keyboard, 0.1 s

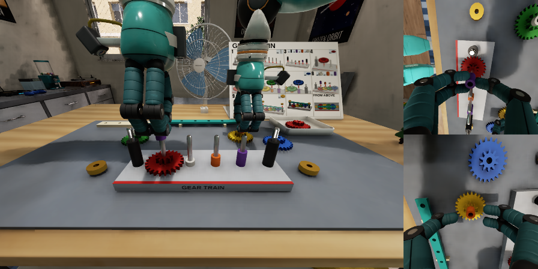R 100 132 316, 0 100 0, 0 0 -100, 40, tips 0 -29 129, 12 28 130, -12 28 130. L -63 87 187, -2 99 -10, 1 10 100, 6, tips 0 14 129, 12 -9 130, -12 -8 130. Base. Head 0 26. Camera 170, 0 44 90, 100 0 0

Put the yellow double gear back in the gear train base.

R> d1 f5 w1 x1 L> f1 x6
